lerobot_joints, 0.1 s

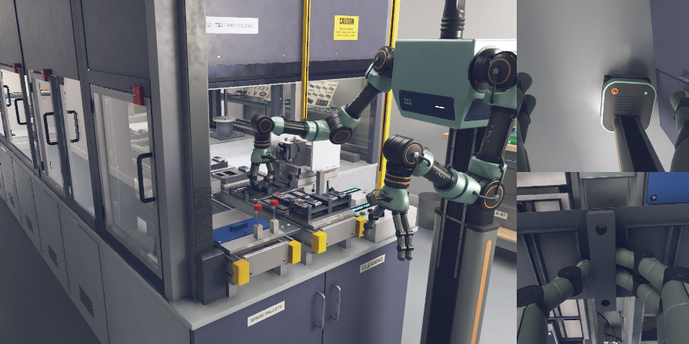R joints 14 32 88 32 -102 -17, 480 -433 266, 0 0 -100, 96 27 0, 16, tips 0 -16 145, 12 17 146, -12 17 146. L joints 2 -2 120 -3 -114 89, 428 230 310, 13 1 -99, 2 -100 0, 126, tips 0 75 145, 12 -74 147, -12 -74 147. Torso joints 931. Base. Camera 1116 1044 798, -37 -88 -29, -92 39 0
{"right_j1.pos": 13.6, "right_j2.pos": 32.2, "right_j3.pos": 87.8, "right_j4.pos": 31.7, "right_j5.pos": -101.5, "right_j6.pos": -16.9, "right_grip.pos": 13, "right_thumb_x.pos": 0.0, "right_thumb_y.pos": -16.2, "right_thumb_z.pos": 144.6, "right_index_x.pos": 11.5, "right_index_y.pos": 17.2, "right_index_z.pos": 146.1, "right_middle_x.pos": -11.5, "right_middle_y.pos": 17.2, "right_middle_z.pos": 145.9, "left_j1.pos": 2.0, "left_j2.pos": -2.4, "left_j3.pos": 120.1, "left_j4.pos": -3.0, "left_j5.pos": -114.5, "left_j6.pos": 89.4, "left_grip.pos": 100, "left_thumb_x.pos": 0.0, "left_thumb_y.pos": 75.1, "left_thumb_z.pos": 145.4, "left_index_x.pos": 11.5, "left_index_y.pos": -74.1, "left_index_z.pos": 146.5, "left_middle_x.pos": -11.5, "left_middle_y.pos": -74.1, "left_middle_z.pos": 146.5, "t1.pos": 930.8, "forward.pos": 0.0, "left.pos": 0.0, "turn_left.pos": 0.0}

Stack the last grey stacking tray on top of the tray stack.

{"right_j1.pos": 4.4, "right_j2.pos": 34.7, "right_j3.pos": 99.5, "right_j4.pos": 35.5, "right_j5.pos": -102.2, "right_j6.pos": -10.1, "right_grip.pos": 1, "right_thumb_x.pos": 0.0, "right_thumb_y.pos": 3.2, "right_thumb_z.pos": 135.7, "right_index_x.pos": 11.5, "right_index_y.pos": 1.3, "right_index_z.pos": 140.2, "right_middle_x.pos": -11.5, "right_middle_y.pos": 2.7, "right_middle_z.pos": 140.3, "left_j1.pos": 2.1, "left_j2.pos": -2.4, "left_j3.pos": 119.9, "left_j4.pos": -2.9, "left_j5.pos": -114.4, "left_j6.pos": 89.4, "left_grip.pos": 100, "left_thumb_x.pos": 0.0, "left_thumb_y.pos": 75.2, "left_thumb_z.pos": 145.4, "left_index_x.pos": 11.5, "left_index_y.pos": -74.1, "left_index_z.pos": 146.5, "left_middle_x.pos": -11.5, "left_middle_y.pos": -74.1, "left_middle_z.pos": 146.5, "t1.pos": 930.9, "forward.pos": 0.0, "left.pos": 0.0, "turn_left.pos": 0.0}
